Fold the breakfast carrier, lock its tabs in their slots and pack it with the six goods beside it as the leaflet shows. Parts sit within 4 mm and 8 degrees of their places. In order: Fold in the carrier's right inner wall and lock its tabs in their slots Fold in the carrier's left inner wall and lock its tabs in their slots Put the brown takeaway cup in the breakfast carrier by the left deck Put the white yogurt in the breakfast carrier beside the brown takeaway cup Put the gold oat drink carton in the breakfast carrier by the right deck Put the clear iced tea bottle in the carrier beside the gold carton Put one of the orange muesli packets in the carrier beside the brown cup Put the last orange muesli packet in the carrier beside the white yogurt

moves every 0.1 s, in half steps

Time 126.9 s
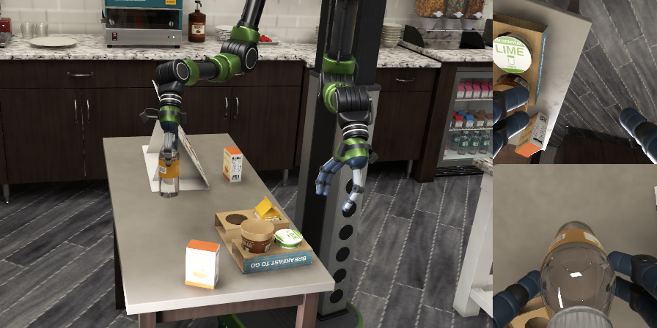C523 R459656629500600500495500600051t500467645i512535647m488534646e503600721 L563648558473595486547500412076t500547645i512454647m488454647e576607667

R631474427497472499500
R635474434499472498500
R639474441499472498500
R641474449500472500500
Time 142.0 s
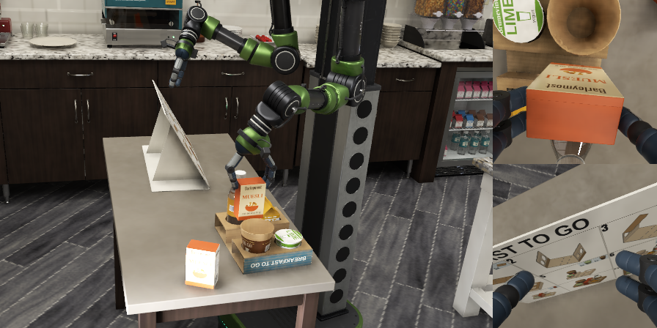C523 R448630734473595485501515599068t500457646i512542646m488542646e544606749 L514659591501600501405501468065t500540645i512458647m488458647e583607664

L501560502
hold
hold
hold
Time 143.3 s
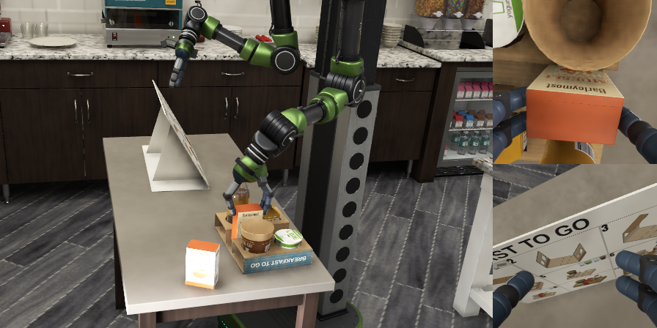C523 R448629734473595485501515599068t500457646i512542646m488542646e544606749 L513677591501600500406501467065t500540645i512458647m488458647e582607663

L503526501
hold
hold
hold
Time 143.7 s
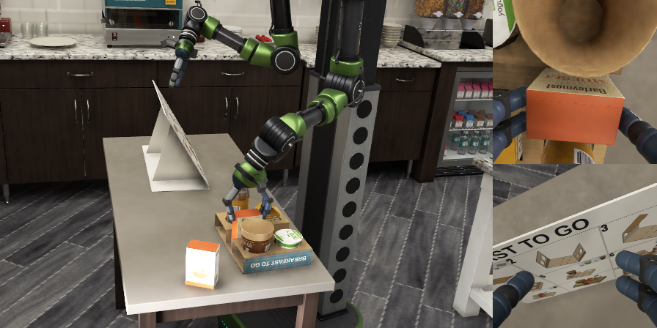C523 R448630734473595485501516599068t500457646i512542646m488542646e544605749 L513680591501600500406501467065t500540645i512458647m488458647e582607663

hold
L502500499
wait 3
Lt500483497i500515498m500515498
Lt500493500i500506500m500506500
Lt500501500i500499500m500499500
Lt500502500i500498500m500498500
Lt500503500i500497500m500497500
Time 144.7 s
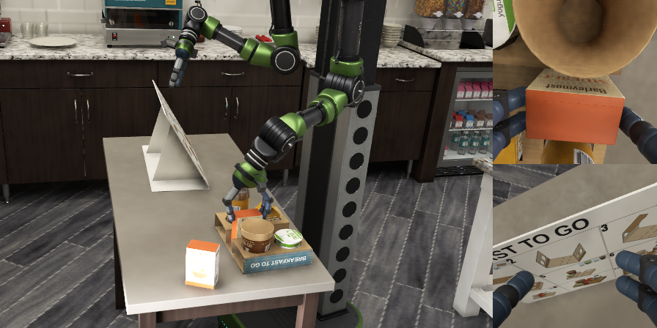C523 R448629734473595485501516599068t500457646i512542646m488542646e544606749 L513680591501600500406501467069t500542645i512456647m488456647e582607663

Lt500503500i500497500m500497500
Lt500508500i500494500m500494500
Lt500507500i500496500m500496500
Lt500504500i500498500m500498500
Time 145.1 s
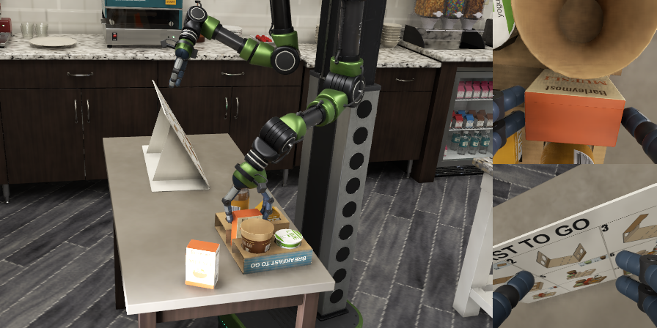C523 R448629734473595485501515599068t500457646i512542646m488542646e544606749 L513680591500600500406501467078t500547645i512452647m488452647e582607663

L501498502
L501496502
L501474502
L503444501
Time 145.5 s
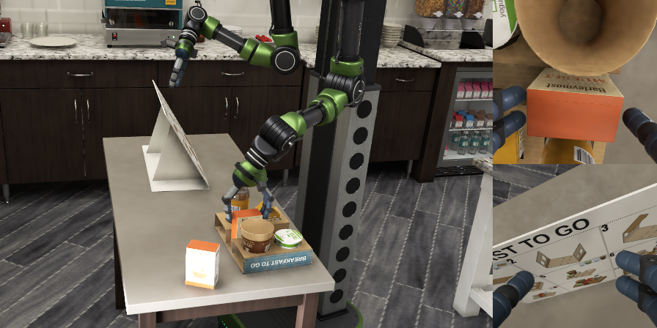C523 R448629734473595485501515599068t500457646i512542646m488542646e544606749 L513678591500600500406500467081t500549645i512451647m488451647e582607663

L500414493491510496500
L498394480480522489500
L493410467466540480500
L489440453453554474500
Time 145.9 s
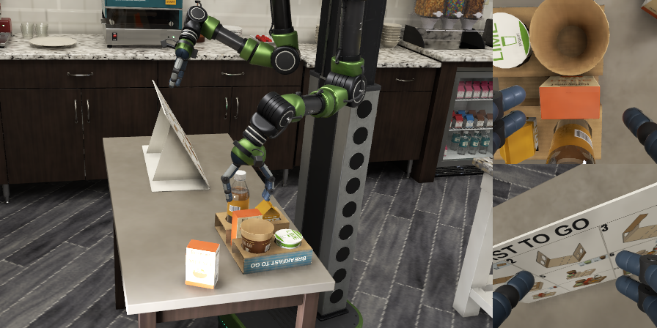C523 R448629734473595485501515599068t500457646i512542646m488542646e544606749 L513663587506599486402504481081t500549645i512451647m488451647e583607663

L490472446447564468500
L490488441444568467500
L486494443443570466500
L483494445443572466500
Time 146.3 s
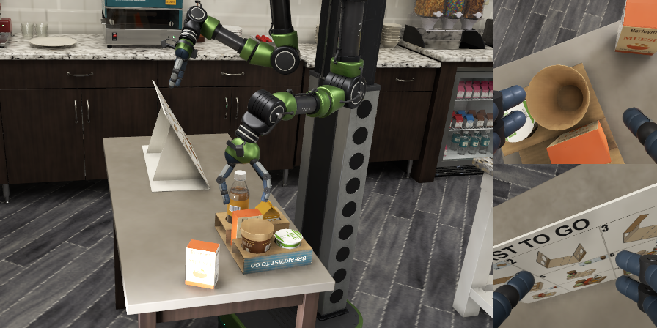C523 R448630734473595485501515599068t500457646i512542646m488542646e544606749 L511660576512587451404523517081t500549645i512451647m488451647e582607661

L479494447445572465500
L477492451447572464500
L473492453449572463500
L471490457450574462500
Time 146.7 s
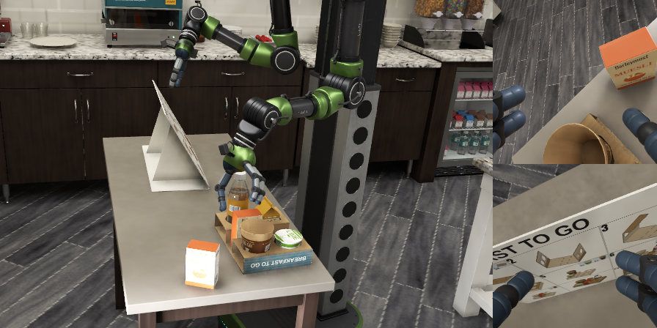C523 R448629734473595485501515599068t500457646i512542646m488542646e544606749 L507659567504568427422548540081t500549645i512451647m488451647e581608660

L468490461450574462500
L468490463452574461500
L468492468453574458500
L464492470455574457500
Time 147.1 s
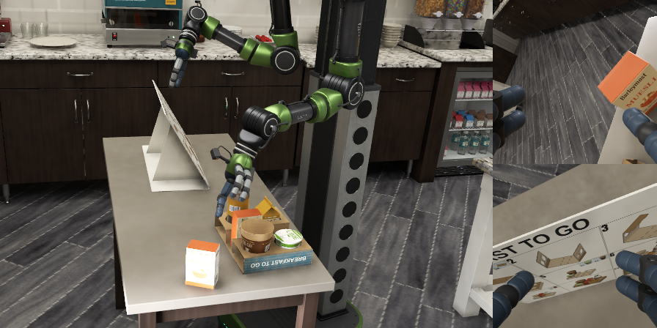C523 R448629734473595485501515599068t500457646i512542646m488542646e544606749 L500657559479544413462579549081t500549645i512451647m488451647e580608659

L463494475455574457500
L461494476456576456500
L461498481458576455500
L463500484460576454500
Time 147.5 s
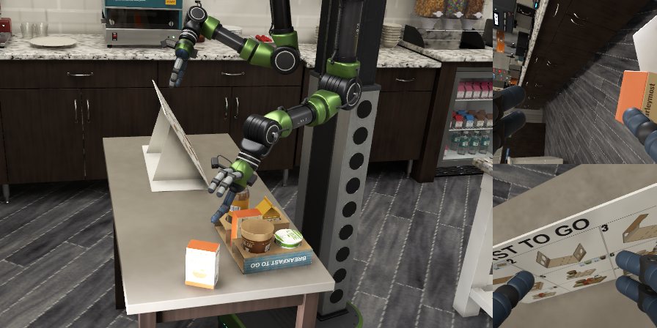C523 R448629734473595485501515599068t500457646i512542646m488542646e544606749 L493656555454532417499593537081t500549645i512451647m488451647e578608657

L465502488462574453500
L469504490463574452500
L471506494463574452500
L474508494464576449500
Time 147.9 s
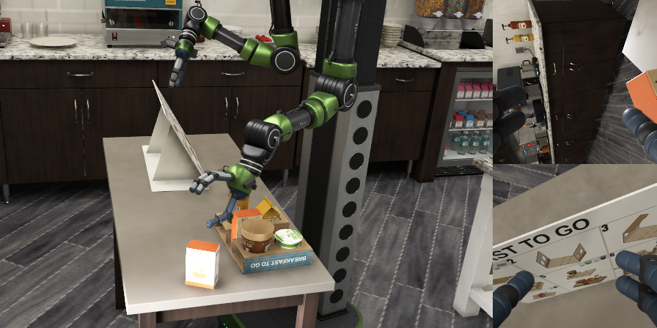C523 R448629734473595485501515599068t500457646i512542646m488542646e544606749 L486656554430532436535593508081t500549645i512451647m488451647e574608653

L476512495466576448500
L478512494466574448500
L483514494468574447500
L485514495469574446500
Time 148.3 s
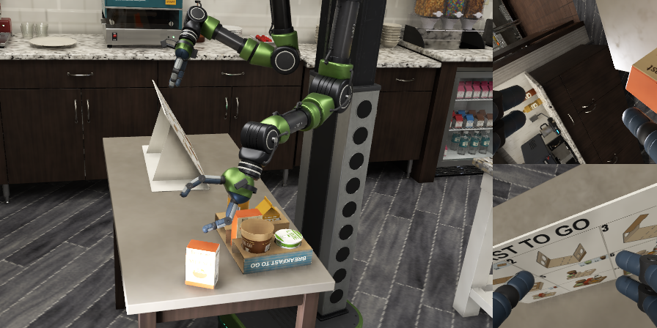C523 R448629734473595485501515599068t500457646i512542646m488542646e544606749 L481659553419547466558573464081t500549645i512451647m488451647e570607647

L490514494469574446500
L493516492471574445500
L498516492473574444500
L499516489472574442500
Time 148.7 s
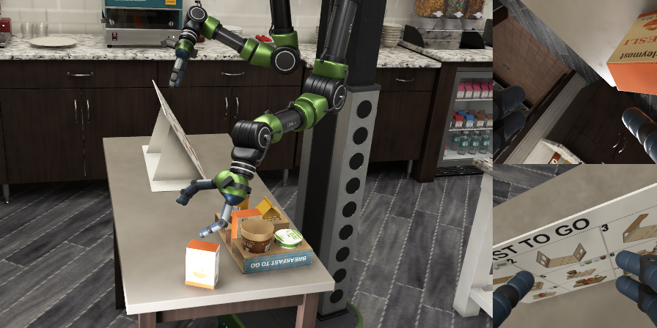C523 R448629734473595485501515599068t500457646i512542646m488542646e545606749 L480663552428569490553546429081t500549645i512451647m488451647e564606640

L501514490473572441500
L502512487473572441500
L507510484475572440500
L510508481477572439500
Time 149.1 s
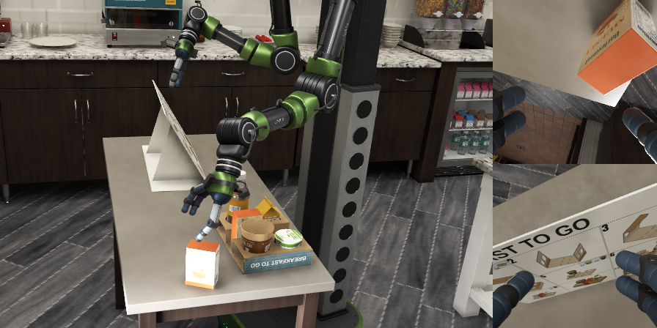C523 R448629734473595485501515599068t500457646i512542646m488542646e545606749 L481666550455589504528518406081t500549645i512451647m488451647e557603632

L513508479477572439500
L513508479477570439500
L512506481480564445500
L512504484482554453500
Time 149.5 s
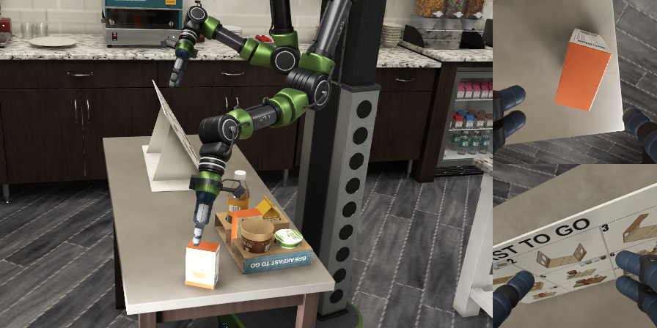C523 R448629734473595485501515599068t500457646i512542646m488542646e545605749 L484668547489599503492503400081t500549645i512451647m488451647e550600626

L507502489488536468500
hold
hold
hold
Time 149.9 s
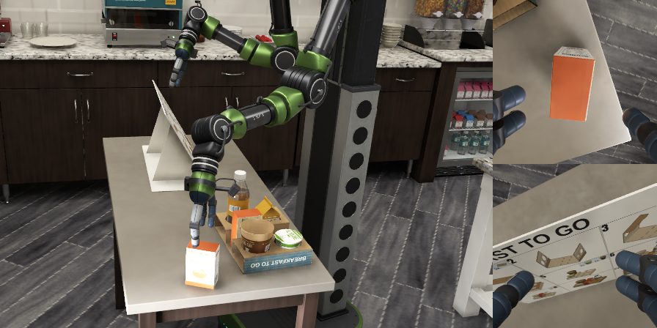C523 R448629734473595485501515599068t500457646i512542646m488542646e545605749 L485668545500600500481500402081t500549645i512451647m488451647e547598625

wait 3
L502496503
L500496504
hold
hold
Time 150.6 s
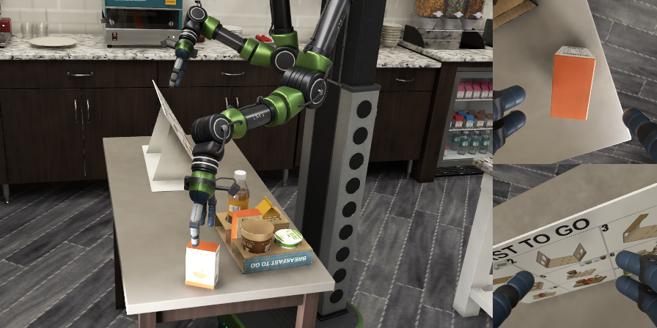C523 R448629734473595485501515599068t500457646i512542646m488542646e545605749 L485668546500600500481500402081t500549645i512451647m488451647e547599625

hold
L505526504500502500500t500497500i500502500m500502500
L507552505500504500500t500494500i500505500m500505500
L507568505
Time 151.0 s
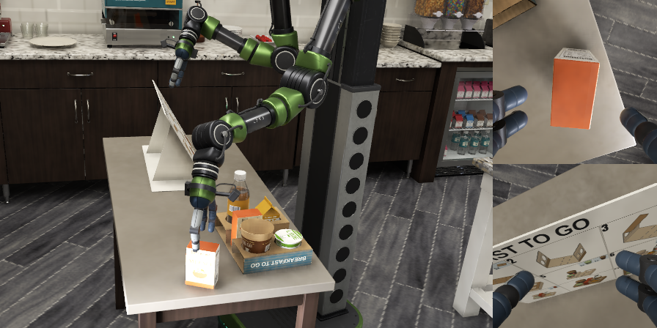C523 R448629734473595485501515599068t500457646i512542646m488542646e545605749 L485673546500600500479500402075t500546645i512454647m488453647e547598625

L504564502t500494500i500505500m500505500
L503542501i500505500m500505500
L501520502i500501500m500501500
Lt500492500i500506500m500506500
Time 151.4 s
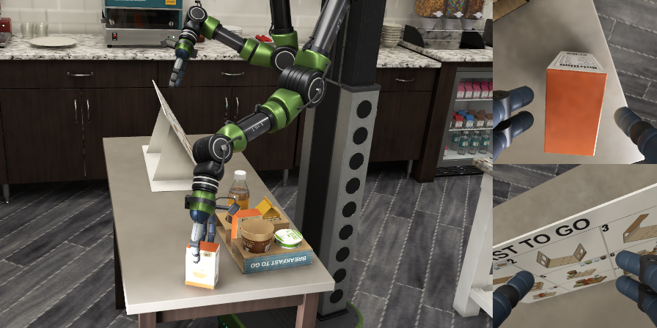C523 R448629734473595485501515599068t500457646i512542646m488542646e545605749 L485681546500600500479500402067t500541645i512458647m488458647e546597623

Lt500497500i500502500m500502500
Lt500493499i500506499m500506499
Lt500504500i500500499m500500499
Lt500495500i500505500m500505500
Lt500496501i500505501m500505501
